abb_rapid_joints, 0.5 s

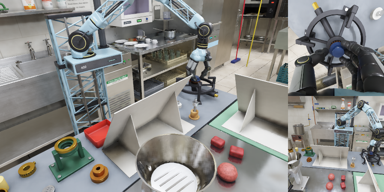R joints -56 49 -23 82 18 57 143, 638 496 120, -3 -8 -100, -40 -91 8, 48, tips 0 -35 176, 30 23 179, 0 36 179, -30 23 179. Torso joints 580. Camera 1333 -410 587, -72 50 -48, 59 80 -5
MoveAbsJ [-55.8,49.2,-23.3,81.6,18.1,57.3,142.6], vmax, fine, tool0;
g_MoveTo 47.5;
Set_thumb [0.0,-35.0,175.5];
Set_index [30.3,23.3,179.2];
Set_middle [0.0,35.8,178.8];
Set_ring [-30.3,23.1,179.1];
Set_torso [580.3];

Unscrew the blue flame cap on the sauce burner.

MoveAbsJ [-51.8,46.1,-14.1,84.9,7.6,51.4,106.1], vmax, fine, tool0;
g_MoveTo 18.4;
Set_thumb [0.0,-6.0,166.0];
Set_index [30.3,11.3,173.2];
Set_middle [0.0,13.8,172.8];
Set_ring [-30.3,11.1,173.1];
